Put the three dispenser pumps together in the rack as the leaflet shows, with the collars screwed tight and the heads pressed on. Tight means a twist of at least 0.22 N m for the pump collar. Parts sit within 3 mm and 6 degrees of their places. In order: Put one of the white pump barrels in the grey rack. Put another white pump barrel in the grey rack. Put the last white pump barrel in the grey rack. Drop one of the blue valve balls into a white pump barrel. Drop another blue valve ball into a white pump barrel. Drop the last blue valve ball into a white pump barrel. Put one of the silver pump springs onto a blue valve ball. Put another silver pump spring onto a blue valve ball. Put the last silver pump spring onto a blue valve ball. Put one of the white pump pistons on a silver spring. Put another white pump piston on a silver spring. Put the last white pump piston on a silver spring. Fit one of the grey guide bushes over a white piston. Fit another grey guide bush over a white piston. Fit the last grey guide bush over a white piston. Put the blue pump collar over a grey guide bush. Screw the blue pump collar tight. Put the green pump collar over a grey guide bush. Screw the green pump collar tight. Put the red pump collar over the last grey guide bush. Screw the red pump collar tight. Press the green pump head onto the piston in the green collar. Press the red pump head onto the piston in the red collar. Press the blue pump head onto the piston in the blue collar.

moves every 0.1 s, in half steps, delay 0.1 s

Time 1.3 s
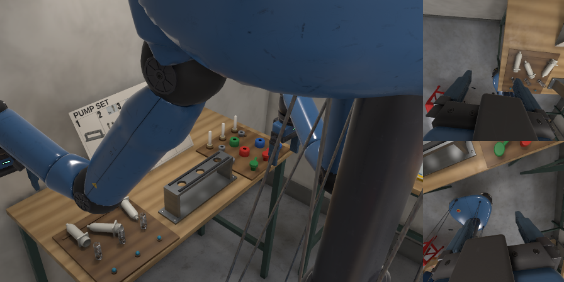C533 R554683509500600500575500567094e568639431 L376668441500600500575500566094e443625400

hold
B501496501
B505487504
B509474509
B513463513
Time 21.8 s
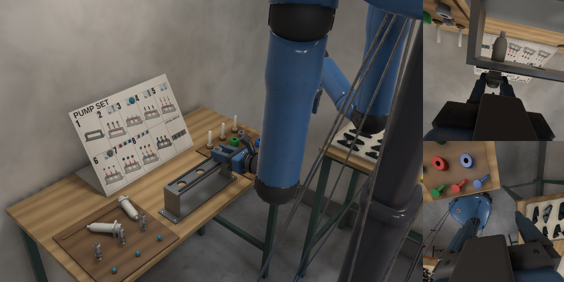C533 R585683572500600500566500575094e608639496 L502693529427518566433499425033e532640425

L499510498
L499510498
L502510499
L500508500
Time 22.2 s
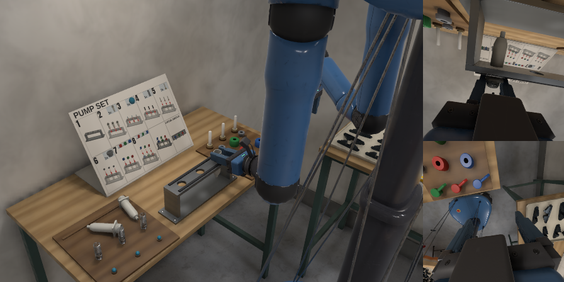C533 R585683572500600500566500575094e608639496 L502695529427518566433499425033e532640426

L500506500
hold
L500500500
hold
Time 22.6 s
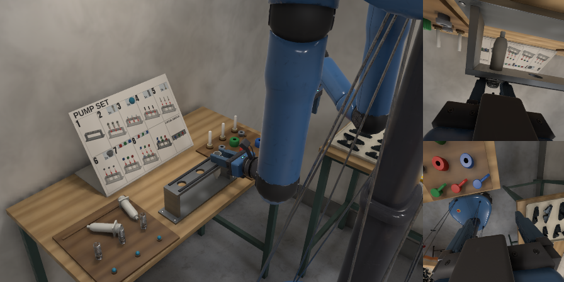C533 R585683572500600500566500575094e608639496 L502696529427518565433499425033e533640426

hold
L500500500500500500514
L500500500500500500507
hold
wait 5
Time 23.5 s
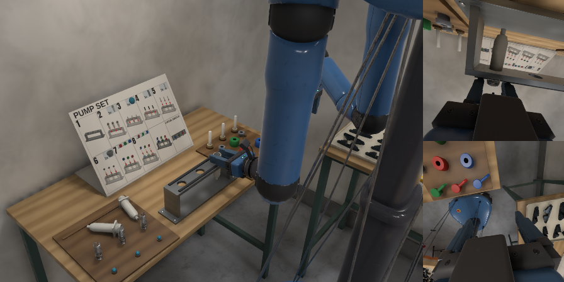C533 R585683572500600500566500575094e608639496 L502696529427518565433499425040e533640427

L500484497500500500503
L499468498
L496454498502498499500
L488446497502494496500
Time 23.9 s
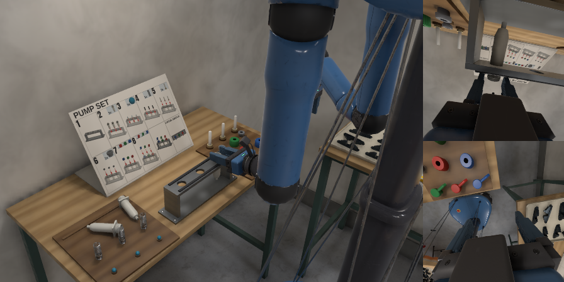C533 R585683572500600500566500575094e608639496 L502691529427518565433500425042e532639423

L472464493506484488500
L459490488510476483500
L453500487513474481500
L452502485513474481500
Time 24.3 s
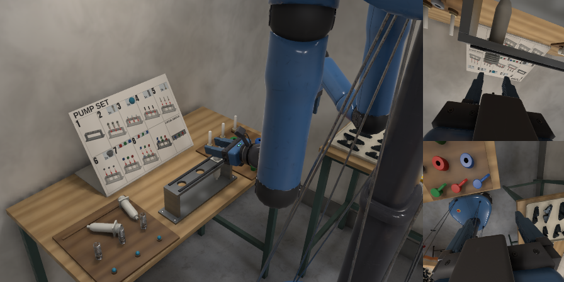C533 R585683571500600500566500575094e608639496 L495686527420522556444510418043e532639422

L453504483513474481500
L456506480514474482500
L457506479514472482500
L459504481514472482500
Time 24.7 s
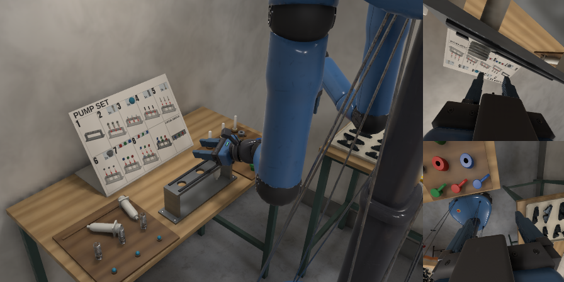C533 R585683572500600500566500575094e608639496 L484687523414529543464526410043e533640424

L460504480514474482500
L461506477514474482500
L462506476514472485500
L463504477514472485500
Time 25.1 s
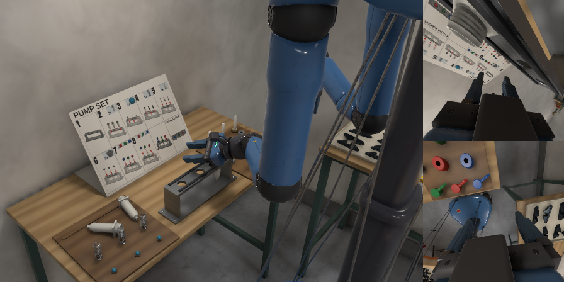C533 R585683572500600500566500575094e608639496 L475688518412537528488540409043e533640427

L465506476515472484500
L468506474517472485500
L468506474515472487500
L468506474515472487500
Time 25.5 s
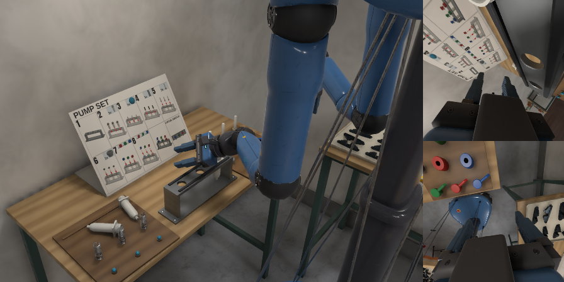C533 R585683572500600500566500575094e608639496 L468689513412545514512550414043e533640429

L471506474515472487500
L474506474515472487500
L472506476515472487500
L471506474516472488500
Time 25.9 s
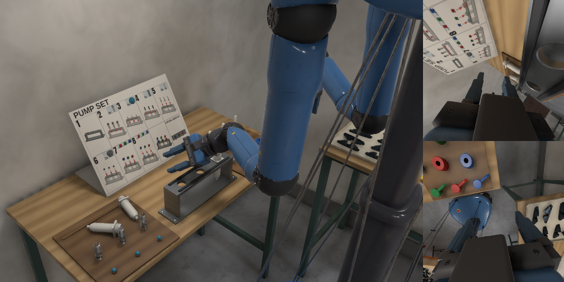C533 R585683572500600500566500575094e608639496 L461691507415553501535557426043e532640432

L474508472516472488500
L477510472516470488500
L478510474516470488500
L478508474516472488500
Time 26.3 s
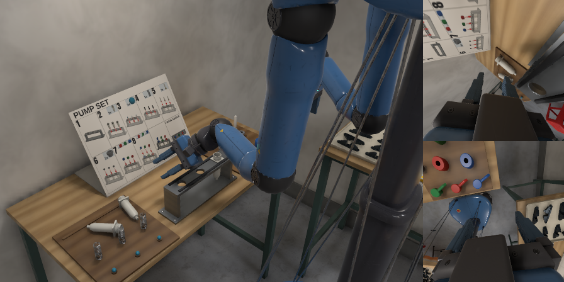C533 R585683572500600500566500575094e608639496 L456693501421561490555562444043e531640435

L480508475516472488500
L481508477516470491500
L482508476516470491500
L483508477516470491500
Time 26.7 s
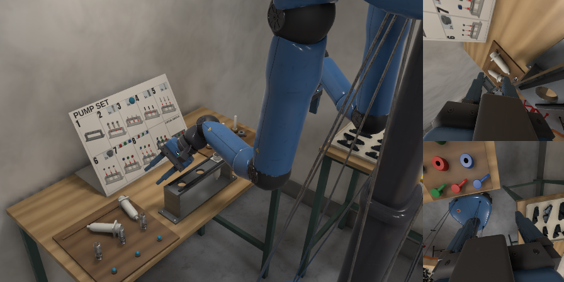C533 R585683572500600500566500575094e608639496 L451695495430569482570563465043e529639437

L483508477516470491500
L485508476515470489500
L483508477516470491500
L483508477516470491500
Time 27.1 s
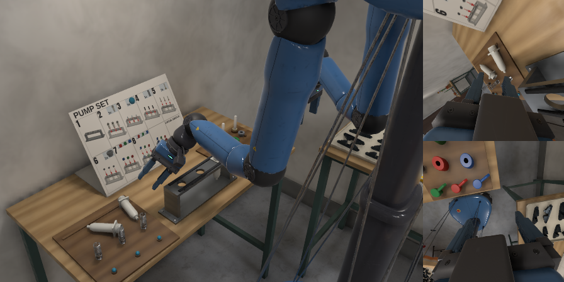C533 R585683572500600500566500575094e608639496 L448697490440576476580560491043e526639439

L485506476516470491500
L486506478516470491500
L487506479514470492500
L487506479514470492500
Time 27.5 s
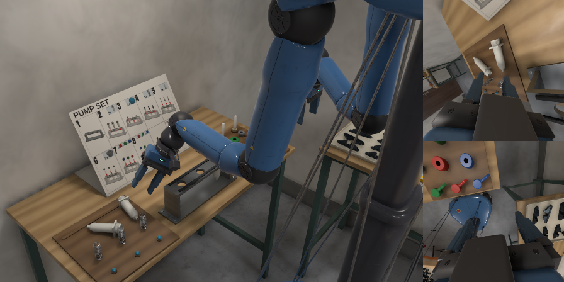C533 R585683572500600500566500575094e608639496 L444699485451583473583554517043e523638441

L486506481517470493500
L486506481517470493500
L486504481514470492500
L486504481514470492500
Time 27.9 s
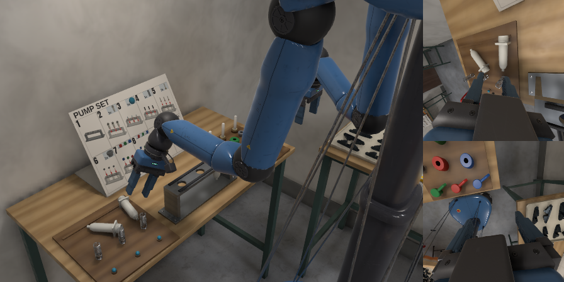C533 R585683572500600500566500575094e608639496 L441700481463589473579546541043e519638442

L487502482514470492500
L485502483514470492500
L485500483515470494500
L487500482515468494500
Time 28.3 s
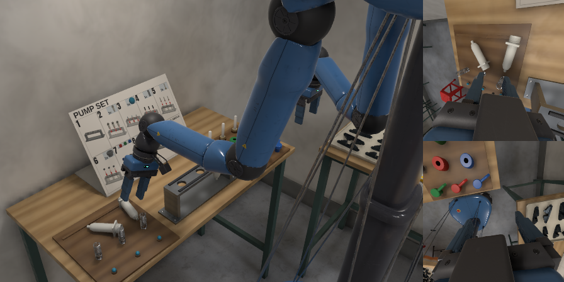C533 R585683572500600500566500575094e608639496 L438701477474594476569535563043e516637442

L487500482514468492500
L487500482514470492500
L487498482514470492500
L486498481514470492500
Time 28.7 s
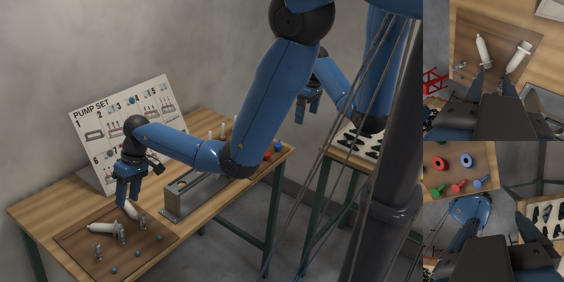C533 R585683572500600500566500575094e608639496 L435701473485597482553524581043e511636442

L484498482515470494500
L484496485515468494500
L483494483514468492500
L483494483514470492500
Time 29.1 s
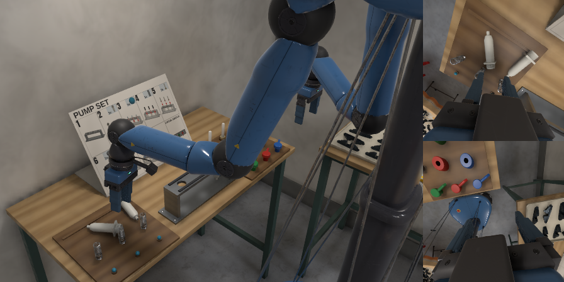C533 R585683572500600500566500575094e608639496 L432700470493599491533511594043e507635441

L485500483514474492500
L488510487511478495500
L492524493506486498500
L499536498
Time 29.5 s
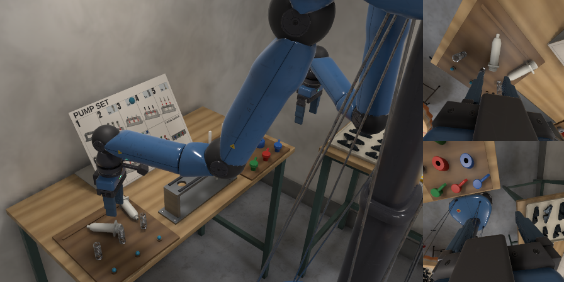C533 R585683572500600500566500575094e608639496 L429702466499600499515501599043e504634440

L500534500
L501522502500500500500
L500510500
hold
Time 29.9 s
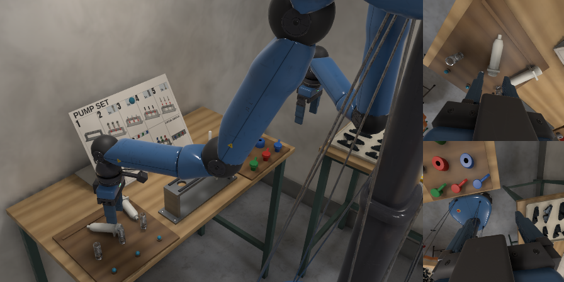C533 R585683572500600500566500575094e608639496 L429708467500600500514500599043e503634440

hold
hold
L502504499
L500512500
L500518500
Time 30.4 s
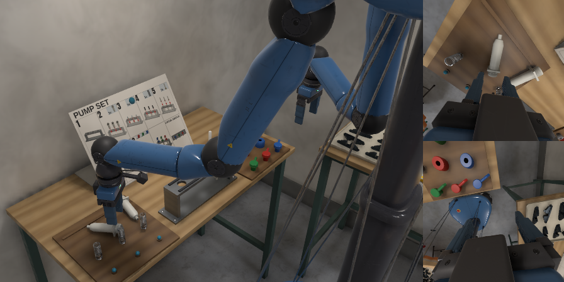C533 R585683572500600500566500575094e608639496 L429709466500600500514500599043e502634440

L502522499
L502528499
L500530500
L500528500
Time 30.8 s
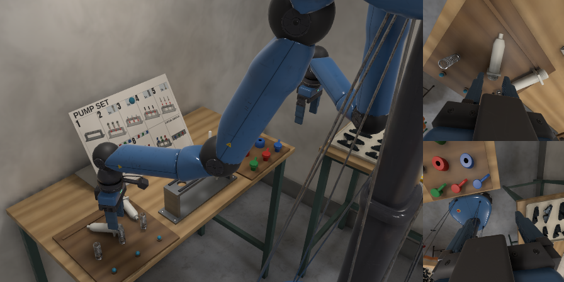C533 R585683572500600500566500575094e608639496 L429715466500600500514500599043e501633441

L502526499
L502522499
L500516500
L497512500
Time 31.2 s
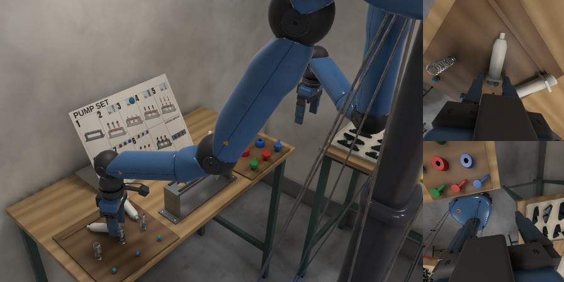C533 R585683572500600500566500575094e608639496 L429720466500600500514501599043e499632441

L497508500
L500504500
hold
hold
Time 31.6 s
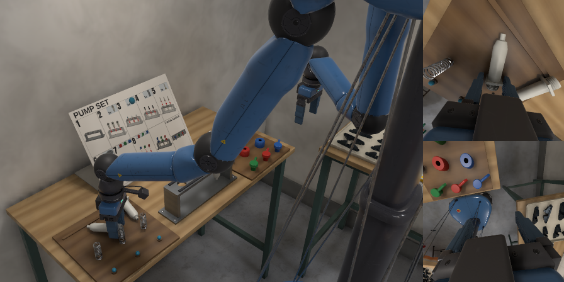C533 R585683572500600500566500575094e608639496 L429722466499600500514500599043e498632442

L502500499502498499485
hold
L500500500500500500500
hold
hold
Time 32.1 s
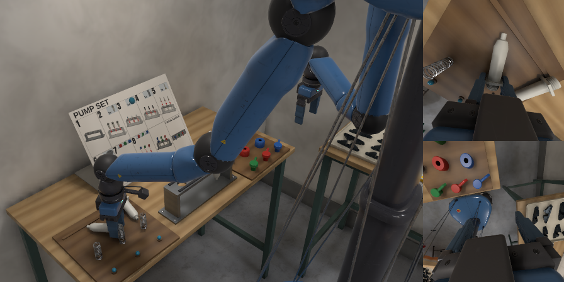C533 R585683572500600500566500575094e608639496 L429722466500600500513500599034e498632441

hold
L500500500500500500492
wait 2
L500484500
L500466503
L500446503
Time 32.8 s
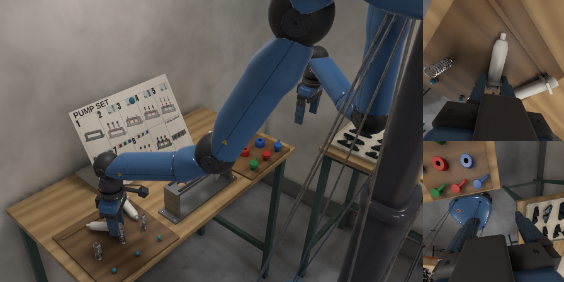C533 R585683572500600500566500575094e608639496 L429718466500600500513500599033e500633441

L500432503
L502422503498502501500
L502422503497506502500
L508450504492516506500
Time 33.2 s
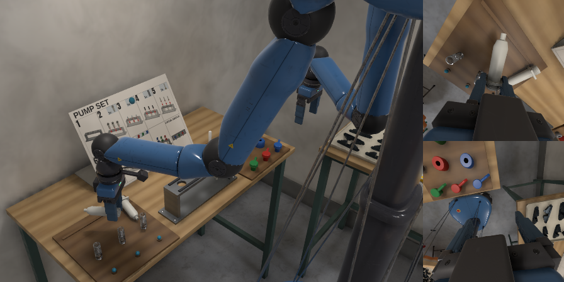C533 R585683572500600500566500575094e608639496 L429702467498600499515501599033e504634440

L512482506486526508500
L513498508483530510500
L512500506484530512500
L512500506484530512500
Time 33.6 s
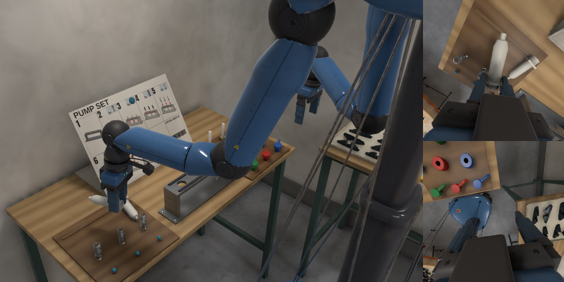C533 R585683572500600500566500575094e608639496 L432700468490599489535514593033e509636440

L510500507484530512500
L510498507484530512500
L510494507485530511500
L510494507484530509500
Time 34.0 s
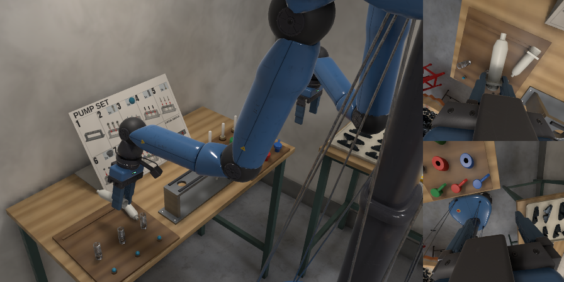C533 R585683572500600500566500575094e608639496 L434699470478596481554528580033e515637440

L510494507483530510500
L510492507484530512500
L509490509485530511500
L510490510484530509500
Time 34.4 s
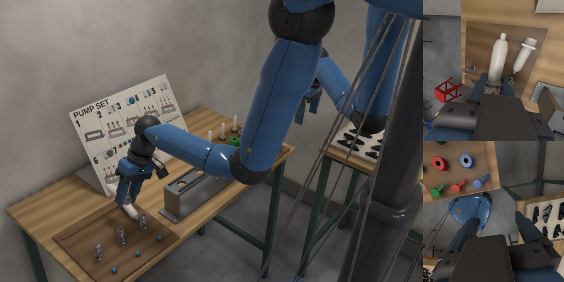C533 R585683572500600500566500575094e608639496 L436698472465591476567542561033e520638438

L508490511483530510500
L510490510483530510500
L508488511483530510500
L508488511483530510500
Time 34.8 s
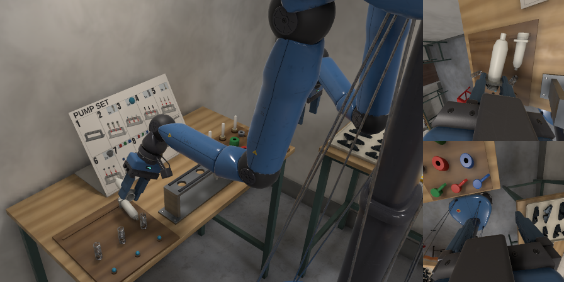C533 R585683572500600500566500575094e608639496 L438695474453584474575554538033e525639436

L508486511484530512500
L509486513484530512500
L511486515483530510500
L511484515483528510500
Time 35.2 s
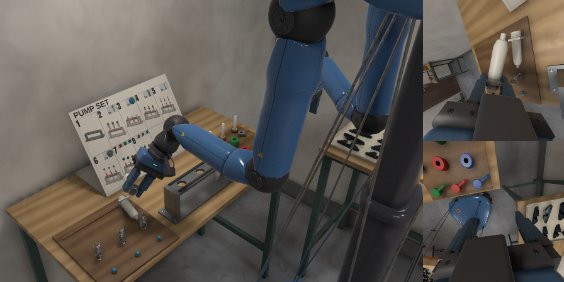C533 R585683572500600500566500575094e608639496 L440692477440576476576564512033e529640433

L511484515483528510500
L512484516481530511500
L513484518481530511500
L513482518484528512500
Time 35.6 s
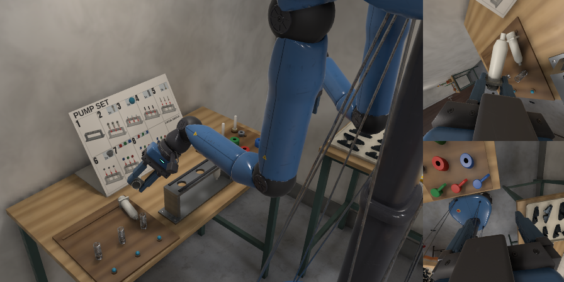C533 R585683572500600500566500575094e608639496 L442689481429568480570570486033e533640430

L513482518484528512500
L514482519481528511500
L515482521481528511500
L517484523482528513500
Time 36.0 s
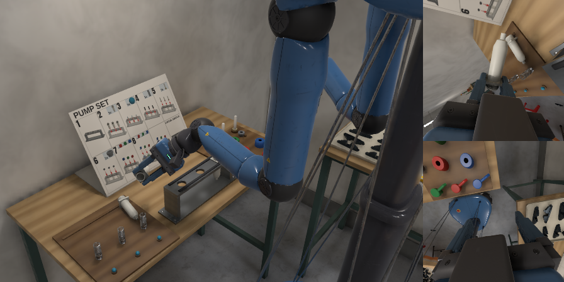C533 R585683572500600500566500575094e608639496 L446685485420559488559572462033e535640426

L517484523482528513500
L518484521481528514500
L520482520481528514500
L521482519482528513500
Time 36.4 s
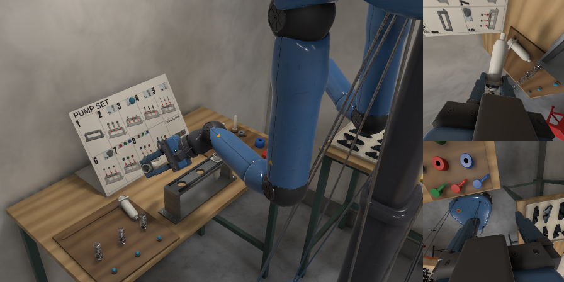C533 R585683572500600500566500575094e608639496 L450681490413549498541570441033e537639421

L523484521482528513500
L522484523482526516500
L522484523482526516500
L525484524482528516500
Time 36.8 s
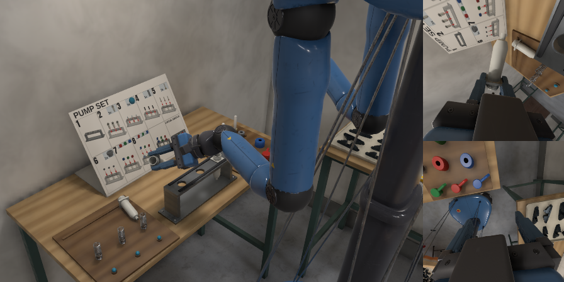C533 R585683572500600500566500575094e608639496 L455677495409540510519563425033e538639417

L528484524482526516500
L529484523482526516500
L531486522481526519500
L531486522481526519500
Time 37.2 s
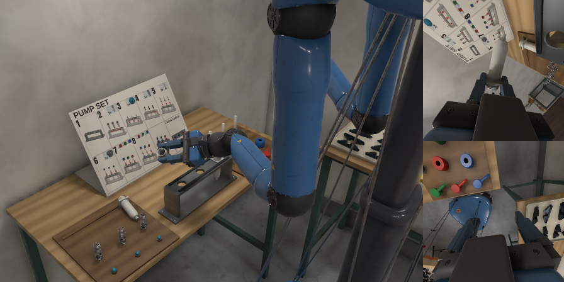C533 R585683572500600500566500575094e608639496 L461674500408530523496552415033e538638412

L532486524483526517500
L534486522483526517500
L535486521481526519500
L535486521483524520500
